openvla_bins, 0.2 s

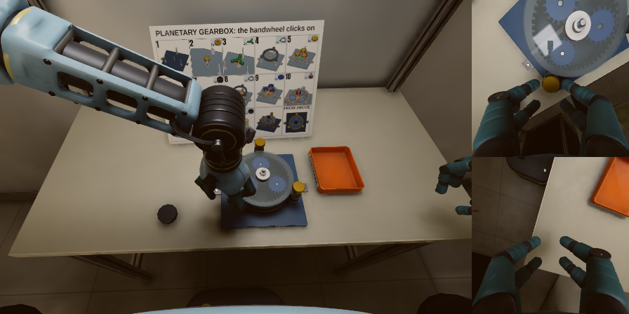R 425 72 434, 1 56 83, -37 -77 53, 27, tips 19 -22 131, 19 22 131, -19 22 131, -19 -22 131. L -20 77 478, 0 56 83, 83 46 -32, 30, tips 19 23 131, 19 -23 131, -19 -24 131, -19 24 131. Base. Head -1 56. Camera 537, 0 -56 -83

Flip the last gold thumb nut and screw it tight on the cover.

128 128 128 128 128 128 63 128 128 128 128 128 128 128 128 128 128 128 128 134 129 127 128 84 62 69 128 128 128 128 128 128 128 128 128 128 128 128 128 128 128 128 128
